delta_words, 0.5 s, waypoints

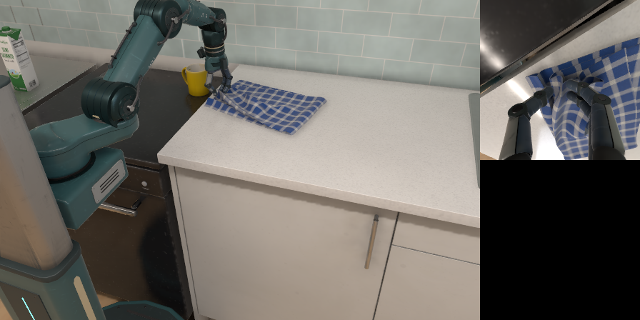R -91 599 1218, 3 100 4, 74 -5 67, 17, tips 0 -16 122, 10 15 123, -10 16 123. Camera 699, -2 58 81, 100 4 0

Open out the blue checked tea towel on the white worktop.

R right 1 down 17 tipaway 0 open 1t500499500i500500500m500500500
